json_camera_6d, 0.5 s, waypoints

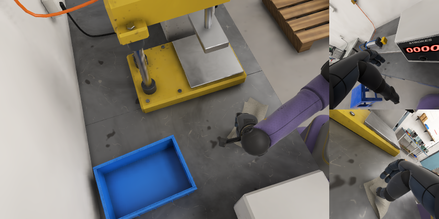R 251 71 885, 11 43 89, 14 -90 42, 23, tips 17 23 104, 26 62 105, 7 62 105. L 527 221 546, 14 39 91, 47 -84 28, 83, tips 17 11 104, 26 -92 107, 7 -92 107. Camera 868, -11 -45 -89
{"right": {"position": [0.251, 0.071, 0.885], "rotation": [-0.983, -0.081, 0.165, 0.144, -0.897, 0.418], "gripper": 0.023, "thumb": [0.017, 0.023, 0.104], "index": [0.026, 0.062, 0.105], "middle": [0.007, 0.062, 0.105]}, "left": {"position": [0.527, 0.221, 0.546], "rotation": [-0.873, -0.384, 0.301, 0.466, -0.838, 0.284], "gripper": 0.083, "thumb": [0.017, 0.011, 0.104], "index": [0.026, -0.092, 0.107], "middle": [0.007, -0.092, 0.107]}}

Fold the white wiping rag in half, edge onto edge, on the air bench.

{"right": {"position": [0.252, 0.070, 0.896], "rotation": [-0.983, -0.083, 0.162, 0.144, -0.901, 0.410], "gripper": 0.009, "thumb": [0.018, 0.034, 0.102], "index": [0.026, 0.052, 0.103], "middle": [0.007, 0.056, 0.105]}, "left": {"position": [0.528, 0.222, 0.547], "rotation": [-0.873, -0.383, 0.302, 0.466, -0.838, 0.284], "gripper": 0.083, "thumb": [0.017, 0.011, 0.104], "index": [0.026, -0.092, 0.107], "middle": [0.007, -0.092, 0.107]}}
